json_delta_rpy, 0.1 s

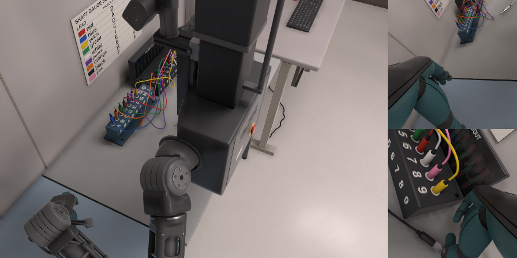R 466 -681 52, 13 -17 -98, 80 60 0, 12, tips 18 28 106, 17 66 108, 7 43 74, -10 40 66. L 254 397 228, -1 0 -100, -64 77 0, 96, tips 15 12 123, 21 -106 124, 4 -106 125, -13 -107 122. Base. Camera -213 666 1148, 26 -60 -76, -90 -44 3

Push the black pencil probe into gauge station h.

{"right": {"position": {"x": 0.0, "y": 0.0, "z": -1.0}, "grip": 0.13}}
